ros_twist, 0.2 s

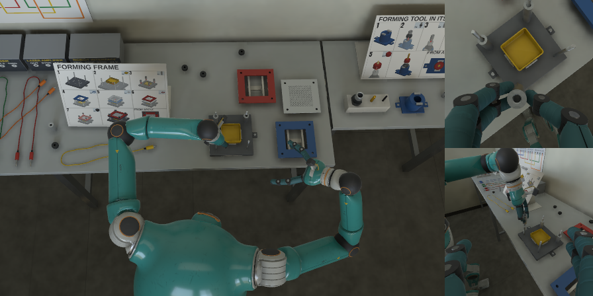R 397 -217 320, 23 87 -45, 97 -23 4, 126, tips 0 -75 146, 12 74 147, -12 74 147. L 490 32 146, 25 -11 -96, -42 -91 0, 12, tips 0 15 145, 12 -14 146, -12 -13 146. Base. Camera -107 -57 1784, 33 4 -94, 22 -97 4

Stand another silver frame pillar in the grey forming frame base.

right_twist: {linear: {x: 0.000, y: 0.000, z: 0.000}, angular: {x: 0.00, y: 0.00, z: 0.00}}
right_gripper: {position: 0.126}
right_thumb: {thumb_x: 0.000, thumb_y: 0.000, thumb_z: 0.000}
right_index: {index_x: 0.000, index_y: 0.000, index_z: 0.000}
right_middle: {middle_x: 0.000, middle_y: 0.000, middle_z: 0.000}
left_twist: {linear: {x: -0.003, y: 0.002, z: -0.035}, angular: {x: 0.07, y: 0.04, z: -0.01}}
left_gripper: {position: 0.000}
left_thumb: {thumb_x: 0.000, thumb_y: 0.000, thumb_z: 0.000}
left_index: {index_x: 0.000, index_y: 0.000, index_z: 0.000}
left_middle: {middle_x: 0.000, middle_y: 0.000, middle_z: 0.000}
cmd_vel: {linear: {x: 0.000, y: 0.000}, angular: {z: 0.00}}
